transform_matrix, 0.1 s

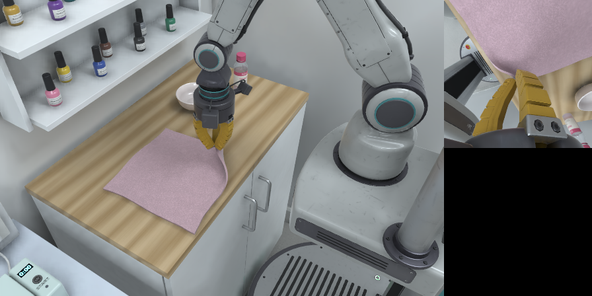R 385 102 892, 0 0 -100, 99 -11 0, 1. Camera 19 666 1505, 38 -62 -68, -85 -53 0
matrix: 0.108 0.994 0.000 0.385 0.994 -0.108 -0.001 0.102 -0.001 0.000 -1.000 0.892; gripper: 0.001

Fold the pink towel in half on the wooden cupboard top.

matrix: 0.109 0.994 0.003 0.385 0.994 -0.109 -0.001 0.102 -0.001 0.003 -1.000 0.892
